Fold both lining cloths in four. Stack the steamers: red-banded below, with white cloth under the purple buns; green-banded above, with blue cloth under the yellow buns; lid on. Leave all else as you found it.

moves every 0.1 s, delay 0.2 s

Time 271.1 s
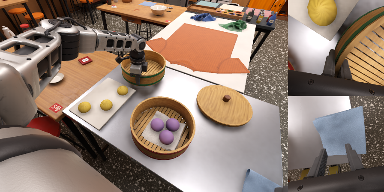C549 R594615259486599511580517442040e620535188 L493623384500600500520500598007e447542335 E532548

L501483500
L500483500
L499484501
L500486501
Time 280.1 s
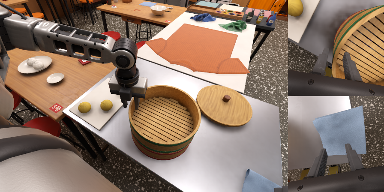C549 R594615259486599511580517442040e620535189 L488601328501600500598499480032e417530327 E532548

L492478505500496501500
L484479511500493500512
L477483516500491500500
L473488518500490500509
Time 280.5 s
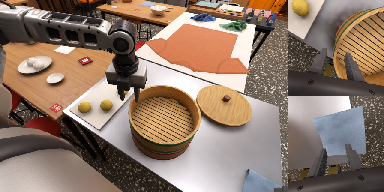C549 R594615259486599511580517442040e620535189 L486591329499600500599501483039e415528326 E532548

L473494519500488500500
L473501519500486500508
L473506520500485500500
L474509520500485500508
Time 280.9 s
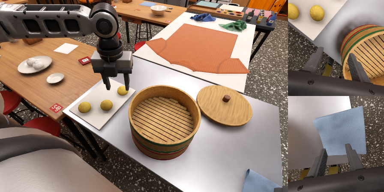C549 R594615259486599511580517442040e620535189 L476585336500600500600500498054e406527319 E532548

L475512519500486501500
L476515518500487501504
L480514515500490500500
L485512511500492500500
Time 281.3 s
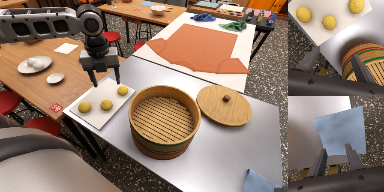C549 R594615259486599511580517442040e620535189 L465589345500600499598500520070e400529314 E532548

L492507506
hold
hold
hold
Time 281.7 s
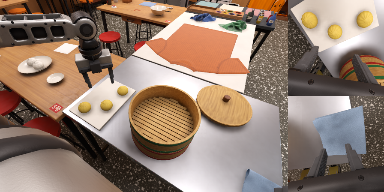C549 R594615259487599511580517442040e620535189 L458594350500600499595500532074e398530311 E532548

E492500
E468502
E436504
E410506
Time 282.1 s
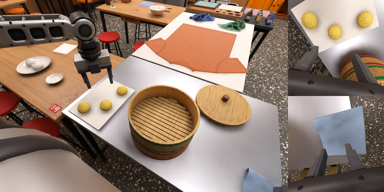C549 R594615261486599510581517444040e621535191 L456594349500600499594500533074e396530310 E531548

E401507
E414506
E444504
hold
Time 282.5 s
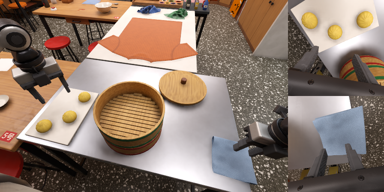C550 R577615293484599505596517476040e627535237 L417593326500600499576500565074e375529268 E510550

hold
hold
hold
hold
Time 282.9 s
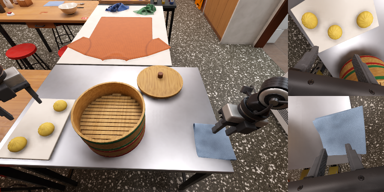C551 R567615303483599502598517490040e625534255 L404593314500600500566500575074e370529251 E502550

hold
R505500500500500503504
R510500499500500506500
R516500498501499509500
R519501498501499512503
R521502499501499514500
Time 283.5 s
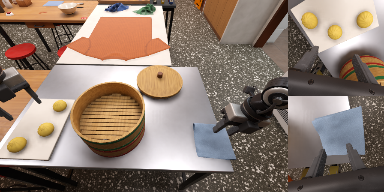C551 R569615303479598502597521490044e626534252 L404593314500600499566500575074e371529250 E502550

R521503499501499515503
R520503499501499515500
R519503499502499515504
R517504499502499515500
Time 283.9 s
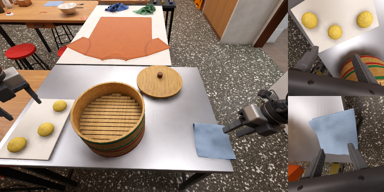C551 R578615302460592503591540492050e628533242 L404593314500600500566500575074e370529251 E502550

R514505499501499515500
R512505499501499515500
R511507499501499515500
R510509499501500515500
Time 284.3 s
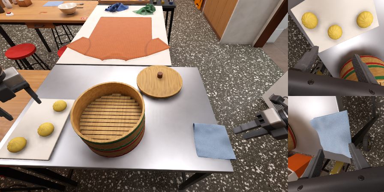C551 R585617302440580505580560494054e628534239 L404593314500600500566500575074e370529251 E502550

R510511500501500515504
R509513500501500514500
R508515500502500514497
R506516500502500514500
